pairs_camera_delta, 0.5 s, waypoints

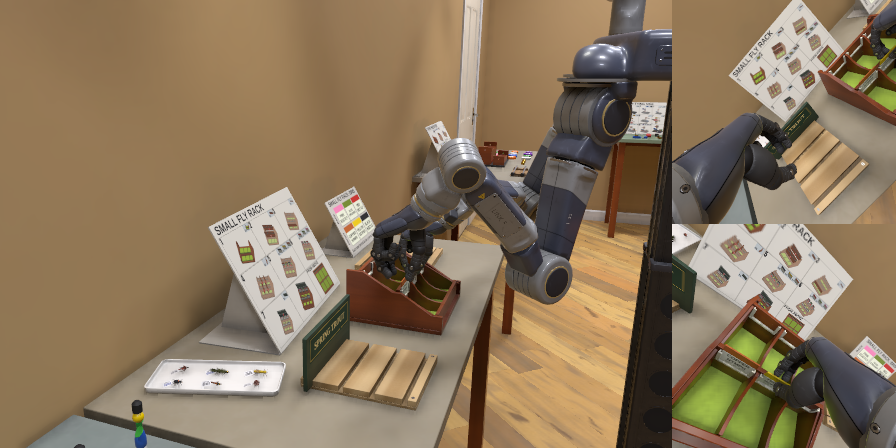R 185 105 1386, -9 95 30, -92 -19 34, 6, tips 15 36 124, 24 56 126, 7 56 125, -10 42 56, -22 42 51. L 115 86 1040, 0 96 26, 81 15 -57, 24, tips 15 -27 124, 23 -66 126, 7 -66 125, -10 -40 66, -22 -39 59. Base. Camera 576, 0 -96 -26

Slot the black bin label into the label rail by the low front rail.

R: position x=+0 y=-2 z=-1 grip=+14 thumb thumb_x=+0 thumb_y=-6 thumb_z=+0 index index_x=+0 index_y=+8 index_z=+0 middle middle_x=+0 middle_y=+7 middle_z=+0 ring ring_x=+0 ring_y=-2 ring_z=+6 little little_x=+1 little_y=-2 little_z=+7 | L: position x=+0 y=+0 z=+0 rotation rx=+0.3 ry=-0.4 rz=-0.2 grip=+1 thumb thumb_x=+0 thumb_y=+1 thumb_z=+0 index index_x=-1 index_y=-1 index_z=+0 ring ring_x=+0 ring_y=+0 ring_z=-1 little little_x=+0 little_y=+0 little_z=+0 | base forward=+0 left=+0 turn_left=+0.0
